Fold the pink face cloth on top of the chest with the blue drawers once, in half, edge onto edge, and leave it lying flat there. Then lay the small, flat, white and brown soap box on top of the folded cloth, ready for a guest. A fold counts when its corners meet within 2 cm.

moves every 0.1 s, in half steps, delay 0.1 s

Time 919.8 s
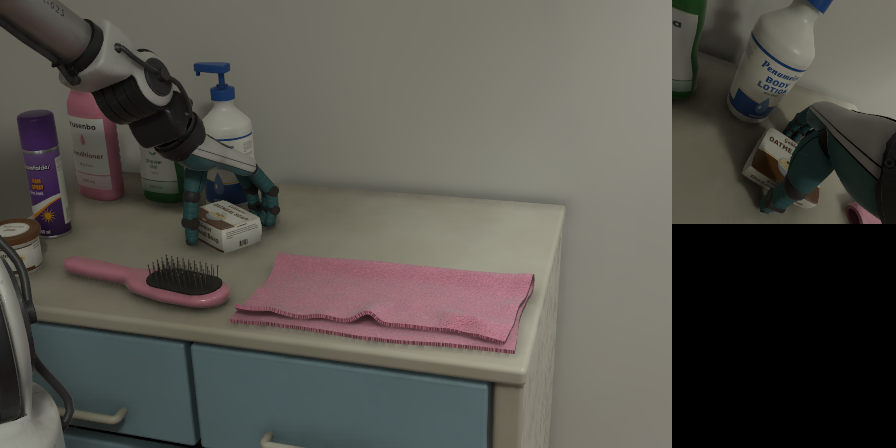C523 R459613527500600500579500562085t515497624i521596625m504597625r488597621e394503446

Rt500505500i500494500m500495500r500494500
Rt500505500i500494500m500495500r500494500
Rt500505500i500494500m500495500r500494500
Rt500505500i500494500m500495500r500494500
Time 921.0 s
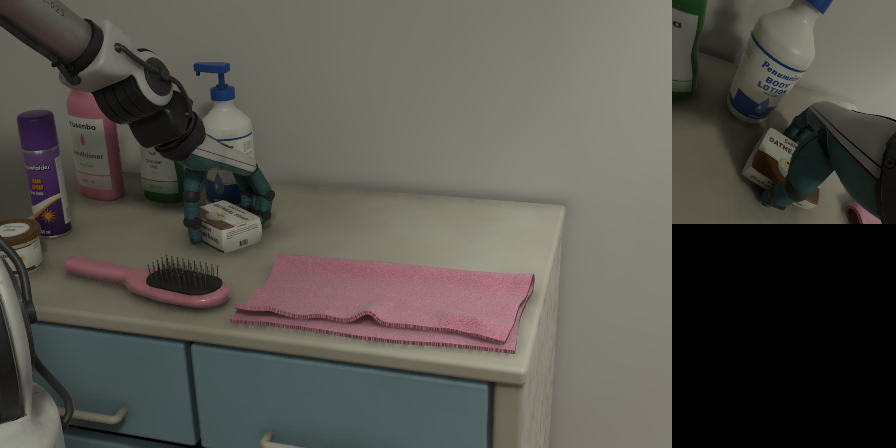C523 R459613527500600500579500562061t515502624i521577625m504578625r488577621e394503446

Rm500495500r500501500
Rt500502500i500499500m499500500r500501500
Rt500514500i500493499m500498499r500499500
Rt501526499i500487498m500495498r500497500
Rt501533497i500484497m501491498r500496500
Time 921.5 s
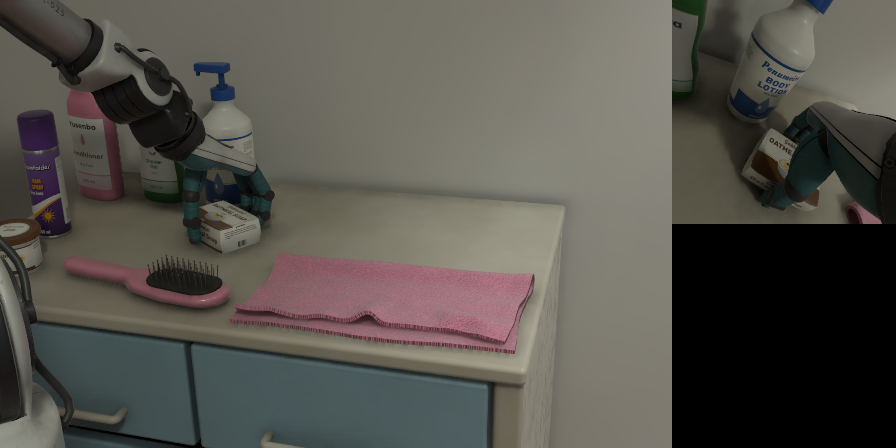C523 R459613527500600500579500562058t516503624i521576625m504576625r488576621e394503446

Rr500496499
R498492498t501532496i499482497m500488498r500495499
R498470498
R500446498t500532496m500489497
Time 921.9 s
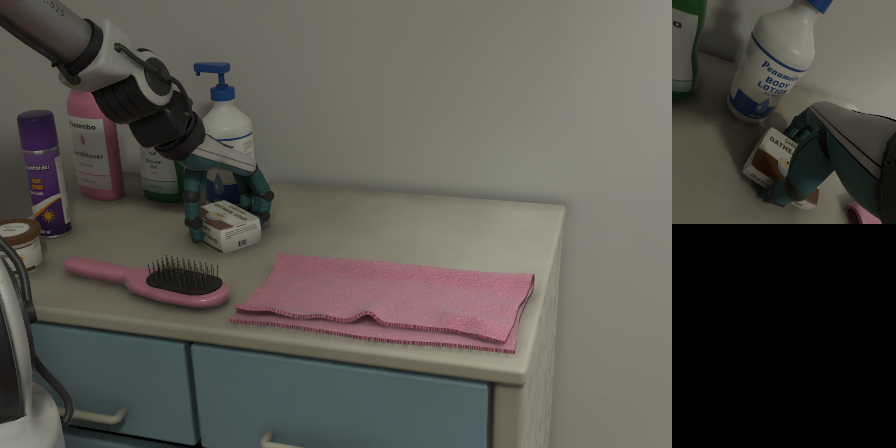C523 R458612526500600500579500562056t516505625i521576625m504576625r488576621e394502445

R506430492502498500500i500482496
R515426482500494500500
R531438465500488500500
R548456450500484502500
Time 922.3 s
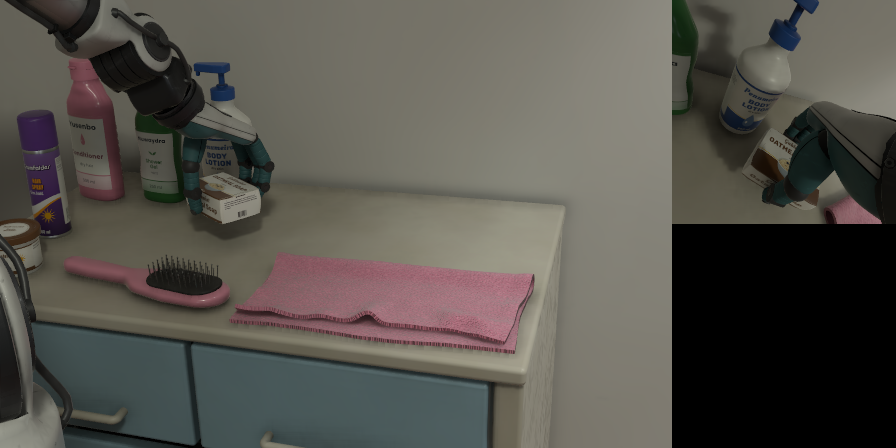C523 R461599524501600500577500564056t516505625i521575625m504575625r487575621e398492437

R564478432500478502500
R571490424500474500500
R571496422500474500500
R567496426500476500500
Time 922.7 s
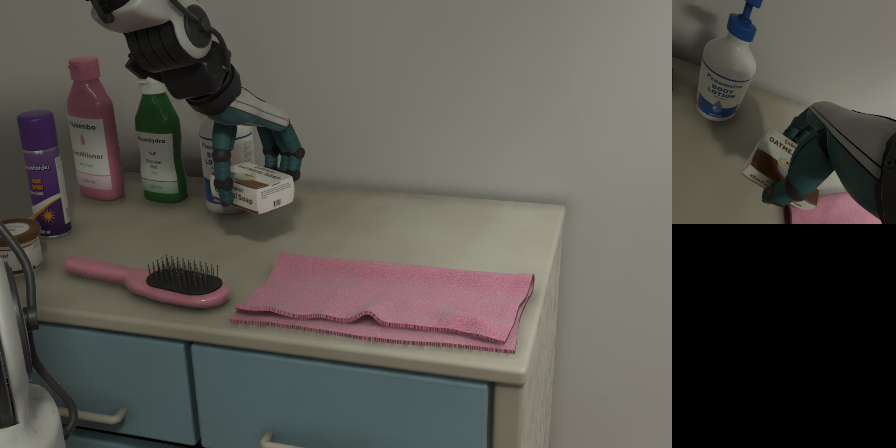C523 R474596511500600500566500575055t516505625i521575625m504575625r487575621e421478428

R562496432500478500500
R556496438500478500500
R554496440500480502500t499533496
R552496442500482502500
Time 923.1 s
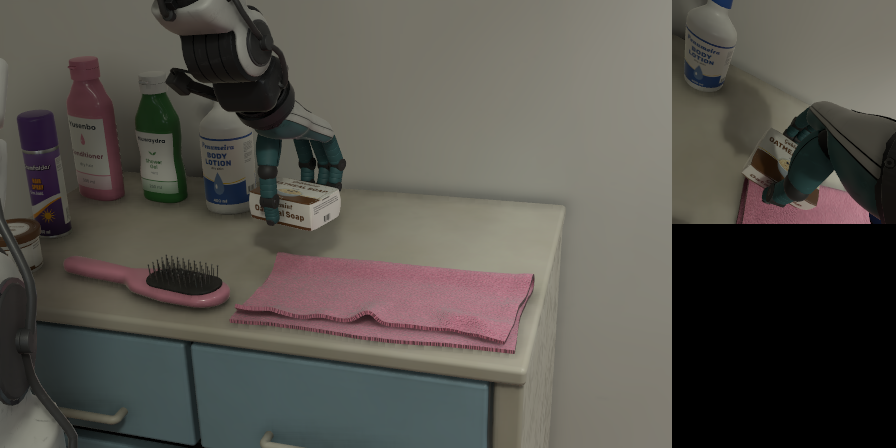C523 R486596497501600500553499585055t516505625i521575625m504575625r487575621e444472416

R550494446500482502500
R548496446500482500500e586496443
R548496450500482500500e578500445
R546500449500482502500
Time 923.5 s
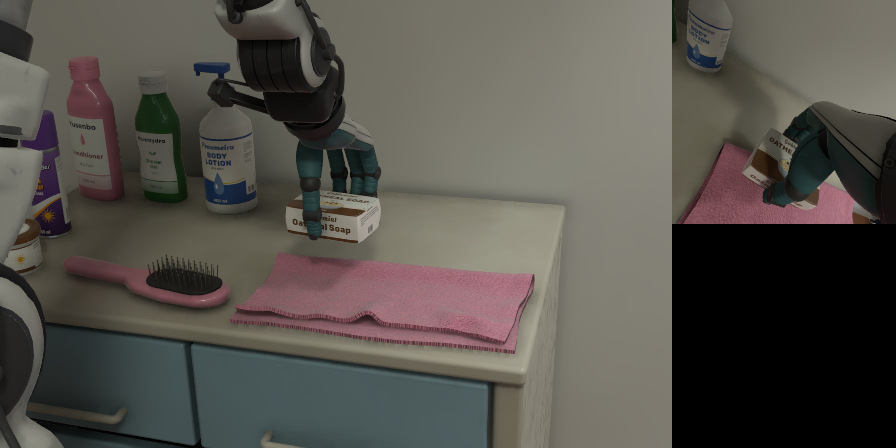C523 R496595486501600500542499591056t515505625i521575625m504575625r487575621e461470404

R548506450500484502500
R540518455500486500500
R529530465500490500500
R517538479500494500500
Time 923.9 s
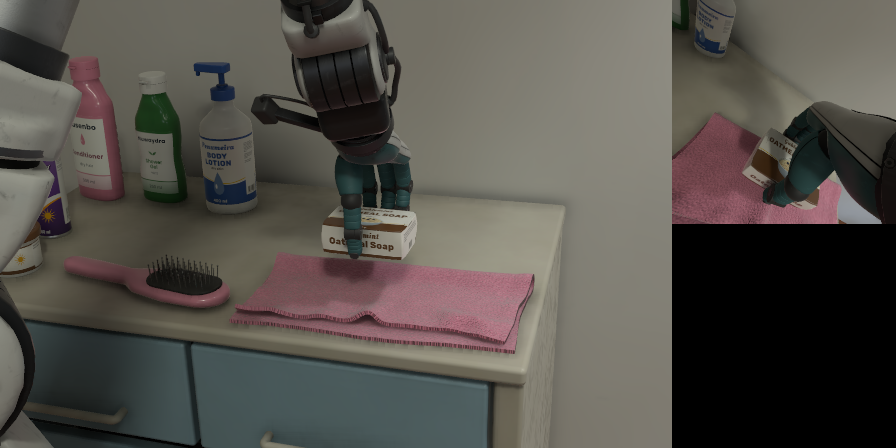C523 R505598477500600500531500595056t515505625i521575625m504575625r487575621e476473395

R504532490
R498516496
hold
hold
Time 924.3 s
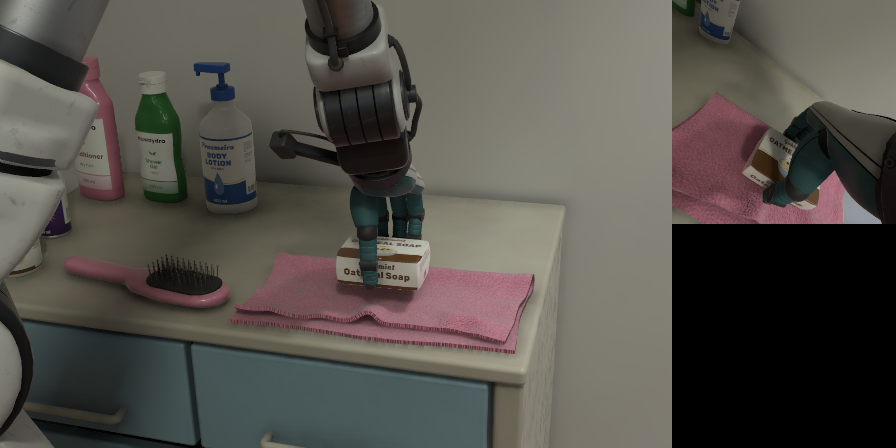C523 R507604475500600500529500596056t515505625i521575625m504575625r487575621e478475397

R498496500
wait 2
R496496500
R494496500
hold
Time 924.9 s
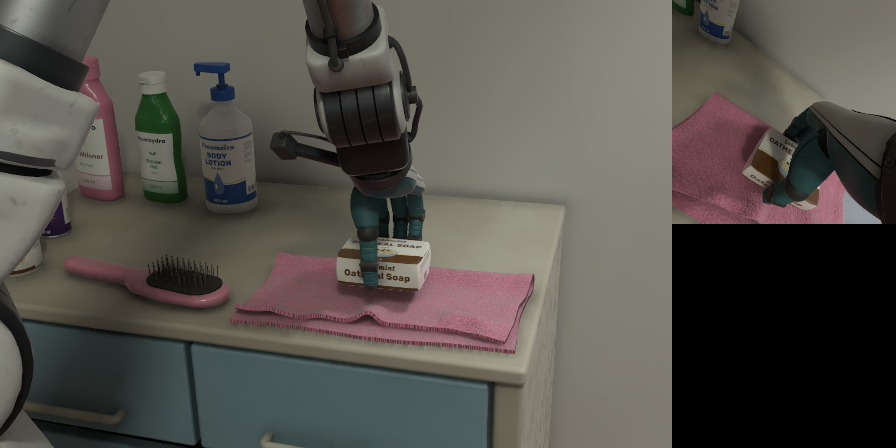C523 R507604475500600500530500596056t515505625i521575625m504575625r487575621e478475398

hold
R498496500
hold
R498506502
R500518506
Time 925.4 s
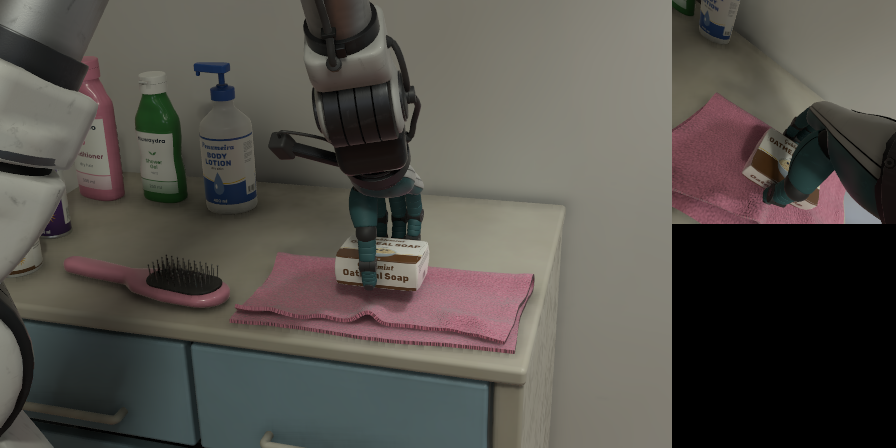C523 R506605475500600500530500596056t515505625i521575625m504575625r487575621e478475398

R500526508
R502524508e503516536
R500516504
hold
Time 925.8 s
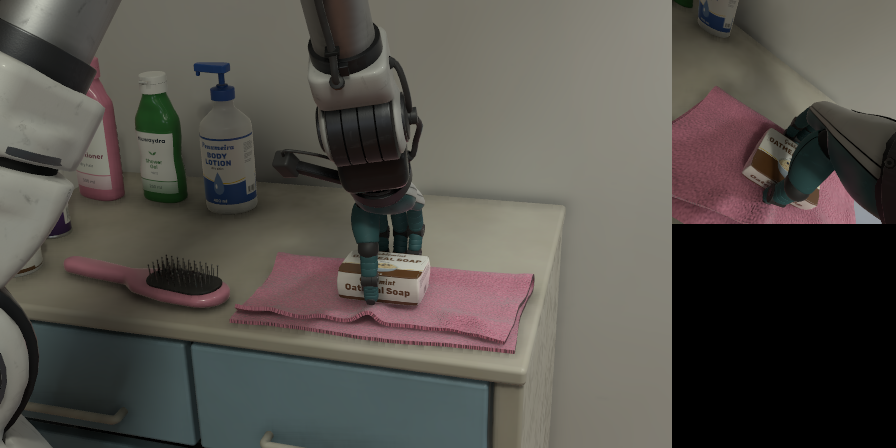C523 R507610477500600500529500596056t515505625i521575625m504575625r487575621e479478405

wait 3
Rt499520499i499489498m501494498r500497500
Rt500503500i500498500m500499500r500499500
Rt500498500i500502500m500502500r500502500
Rt500497500i500504500m500504500r500504500
R498498500t500494500i500512500m500511500r500508500
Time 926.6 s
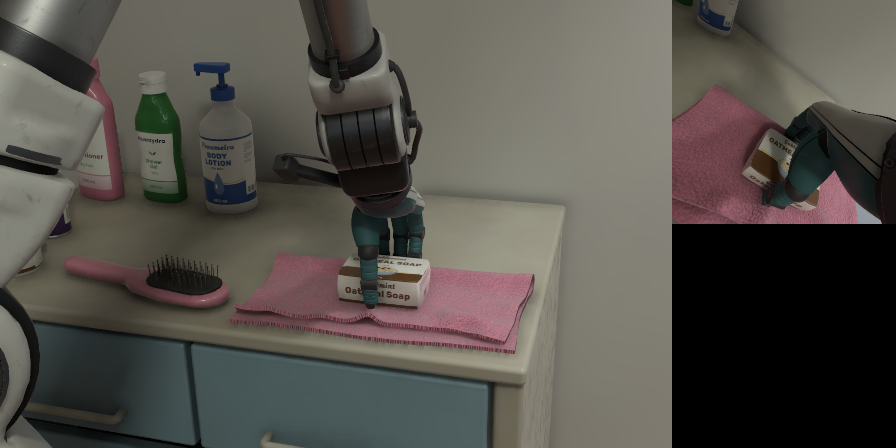C523 R507610477500600500530500596061t515501624i521577625m504577626r487577622e479478405

Rt500489500i500521500m500521500r500520500
Rt500489499i500517500m500519500r500517500
R498496498t500496500i500511500r500514500
Rt500503500
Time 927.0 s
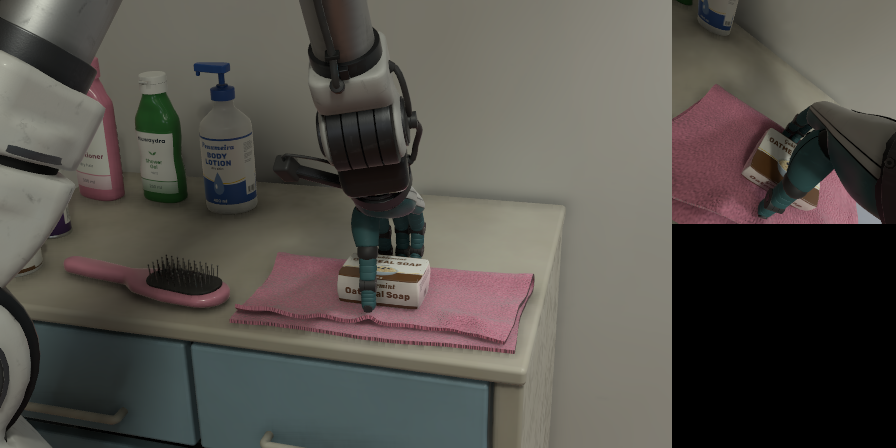C523 R507611477500600500530500596092t515490624i521597626m504598626r487596622e479478405

Rt500503501i500501500r500502500
Rt500506501i500497500m500498500r500495500
Rt500509502i500495501m500497500
R498488500t500512502i500494501m500496500
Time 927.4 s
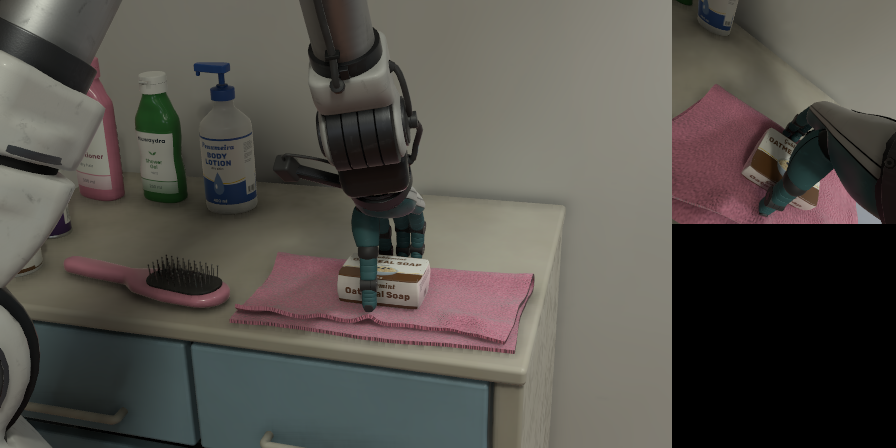C523 R507610477500600500530500596084t515497625i521596626m504597626r487594622e479478405

R498468500t500508501r500498500
R498446500t500503500i500498500
R498434498t500491498i500506499m500504500r500506500
R496430494t499489498m500504500
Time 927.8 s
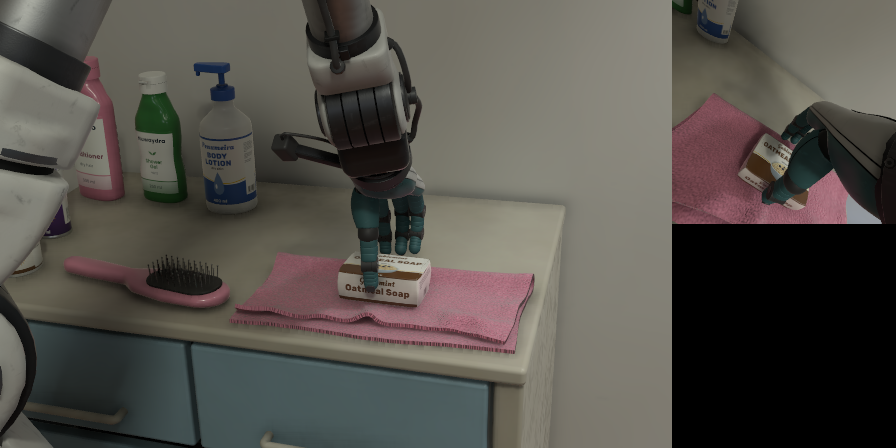C523 R507602477500600500530500596077t515503626i521593627m504595626r487594622e478474397

R494432486t500492498
R491430474i500502499
R485432459
R482430445
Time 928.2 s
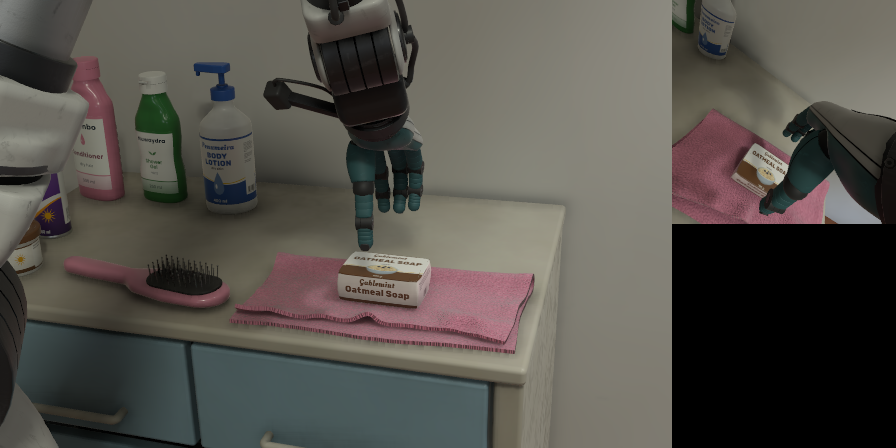C523 R506588472501600500530500595089t515495624i521598625m504598626r487599622e477470380

R480434441
R482442445
R485454457e484496431
R491470474e491498458
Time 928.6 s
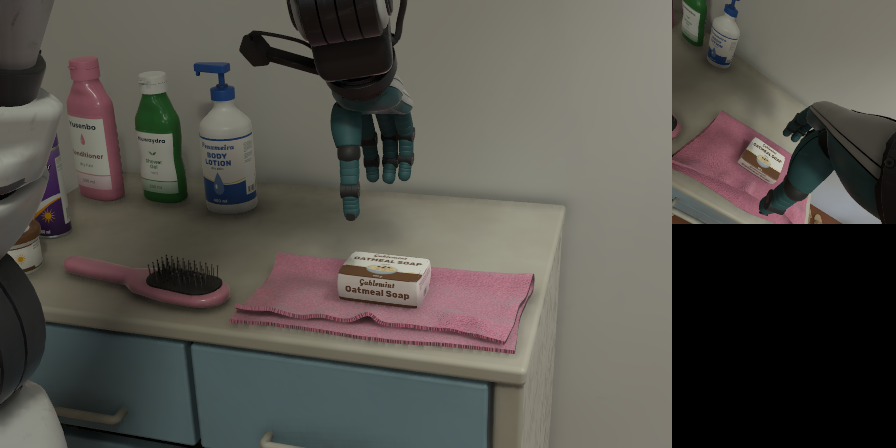C523 R502577462501600500530500595089t515495624i521598625m504599626r487599622e473468362

R492486488e499500480
R496494496e504502494
Re504502500
hold
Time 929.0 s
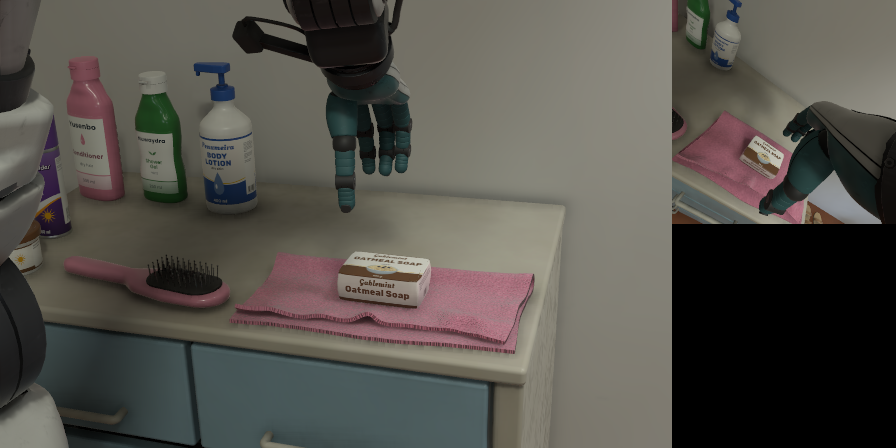C523 R502575461500600500530500596089t515495624i521598625m504599626r487599622e472468360

hold
hold
hold
hold
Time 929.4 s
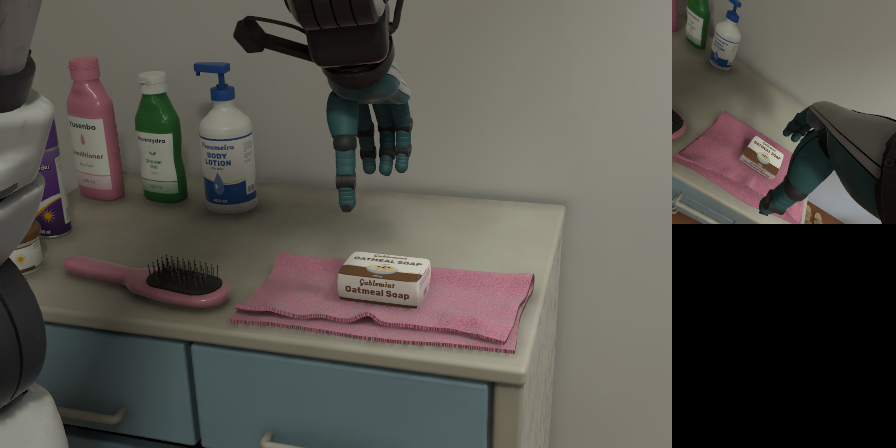C523 R502575461500600500530500596089t515495624i521598625m504599626r487599622e472468360

hold
hold
hold
hold
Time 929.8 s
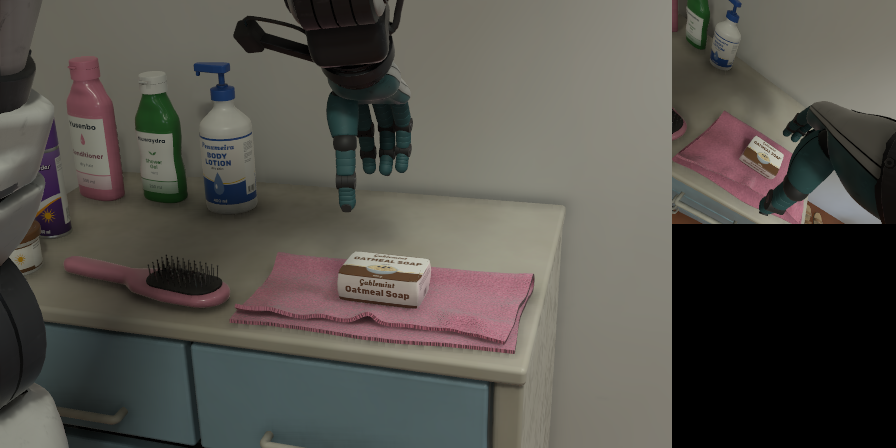C523 R502575461500600500530500596089t515495624i521598625m504599626r487599622e472468360

done
